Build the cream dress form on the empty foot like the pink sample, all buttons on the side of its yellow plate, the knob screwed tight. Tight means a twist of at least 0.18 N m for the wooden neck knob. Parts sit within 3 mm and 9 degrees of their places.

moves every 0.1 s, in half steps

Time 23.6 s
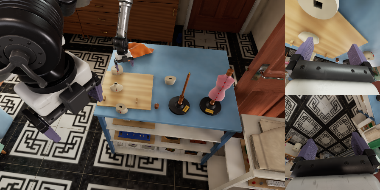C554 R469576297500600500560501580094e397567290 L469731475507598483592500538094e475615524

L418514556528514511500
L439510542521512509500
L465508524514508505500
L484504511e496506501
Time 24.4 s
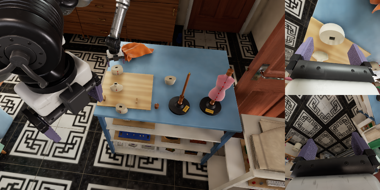C554 R469576297500600499560501580094e397567290 L455733485500600499595501530094e475617524

L500550500
L498568499
L498568499
L498554501
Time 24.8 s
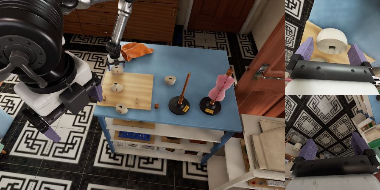C554 R469576297500600499560501580094e397567290 L455745485500600499595501530094e479627518

L500534500
L502516499
hold
hold
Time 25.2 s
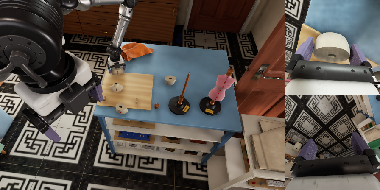C554 R469576297500600499560501580094e397567290 L455750484500600499595501530094e479631516

L500500500500500500489
hold
hold
hold
hold
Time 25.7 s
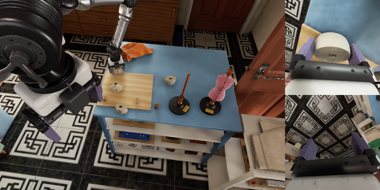C554 R469576297500600499560501580094e397567290 L455750484500600499595501530088e479631516

hold
L500494500
L500474500
L502448499
L511424495500498500500
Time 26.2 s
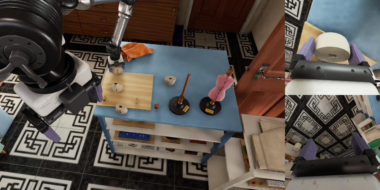C554 R469576297500600499560501580094e397567290 L455745484500600499595501530088e479627518

L525410485500494500500
L546416471500490500500
L563430458500488500500
L575440448500488500500
